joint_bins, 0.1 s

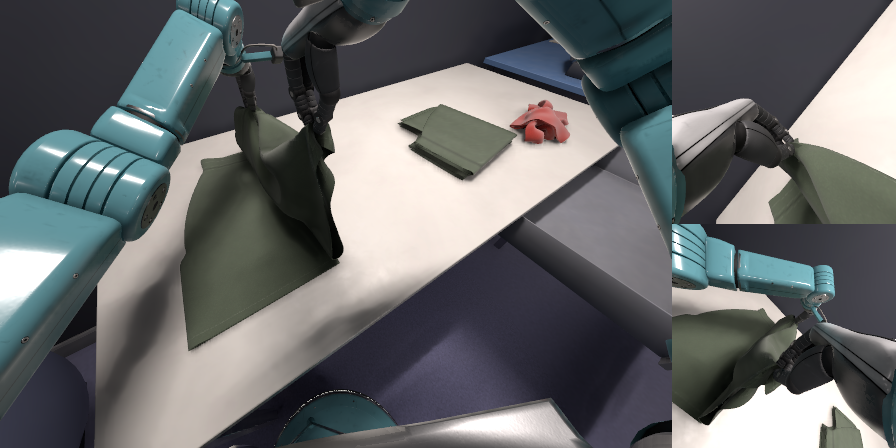R joints 117 24 -64 111 -101 94 -125, 492 -25 1052, 1 1 -100, 87 49 2, 0, tips 15 43 121, 19 58 124, 4 57 124. L joints 98 -3 -35 39 13 -76 33, 794 114 949, 13 2 -99, -98 -16 -14, 0, tips 16 -45 122, 20 -59 125, 4 -55 124. Torso joints 158. Base. Head -8 52. Camera 212 -10 1202, 61 -8 -79, -14 -99 0

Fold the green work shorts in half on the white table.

128 128 128 128 128 128 128 0 128 128 128 128 128 128 128 128 128 128 128 128 128 128 128 128 0 128 128 128 128 128 128 128 128 128 128 128 128 128 128 128
